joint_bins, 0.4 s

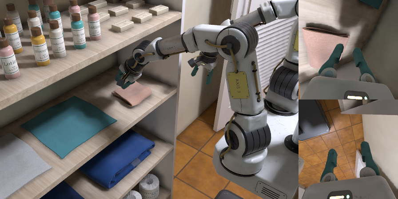R joints -79 -14 -58 129 -21 50 122, 372 -101 925, 19 0 -98, 98 1 19, 56. L joints -27 13 -30 106 15 27 79, 557 175 966, 59 0 -81, 81 0 59, 22. Torso joints 530. Camera -123 859 1566, 51 -64 -58, -78 -62 0

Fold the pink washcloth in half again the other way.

128 128 128 128 128 128 128 200 110 92 118 166 87 136 158 193 128
